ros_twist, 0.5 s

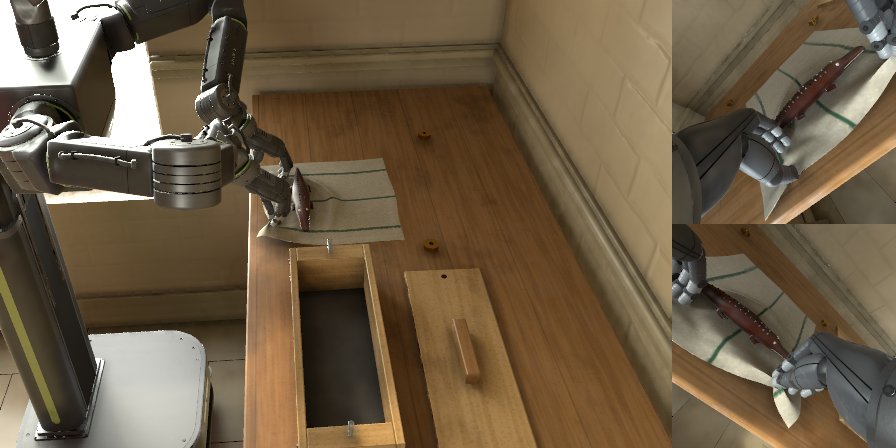R 438 -90 32, -2 0 -100, 100 -1 -2, 0, tips 12 36 106, 18 43 106, 2 40 106, -11 38 102, -23 39 92. L 434 71 13, 1 1 -100, -100 1 -1, 26, tips 12 -19 104, 18 -58 105, 3 -57 105, -11 -57 102, -23 -60 92. Base. Camera 474 -1210 893, 6 78 -62, 100 -8 0

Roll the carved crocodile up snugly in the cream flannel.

right_twist: {linear: {x: 0.000, y: 0.000, z: 0.000}, angular: {x: 0.00, y: 0.00, z: 0.00}}
right_gripper: {position: 0.000}
right_thumb: {thumb_x: 0.000, thumb_y: 0.000, thumb_z: 0.000}
right_index: {index_x: 0.000, index_y: 0.000, index_z: 0.000}
right_middle: {middle_x: 0.000, middle_y: 0.000, middle_z: 0.000}
right_ring: {ring_x: 0.000, ring_y: 0.000, ring_z: 0.000}
right_little: {little_x: 0.000, little_y: 0.000, little_z: 0.000}
left_twist: {linear: {x: 0.011, y: 0.000, z: 0.001}, angular: {x: 0.00, y: 0.00, z: 0.00}}
left_gripper: {position: 0.013}
left_thumb: {thumb_x: 0.000, thumb_y: -0.006, thumb_z: 0.000}
left_index: {index_x: 0.000, index_y: 0.011, index_z: 0.000}
left_middle: {middle_x: 0.000, middle_y: 0.017, middle_z: 0.000}
left_ring: {ring_x: 0.000, ring_y: 0.017, ring_z: 0.000}
left_little: {little_x: 0.000, little_y: 0.020, little_z: 0.000}
cmd_vel: {linear: {x: 0.000, y: 0.000}, angular: {z: 0.000}}
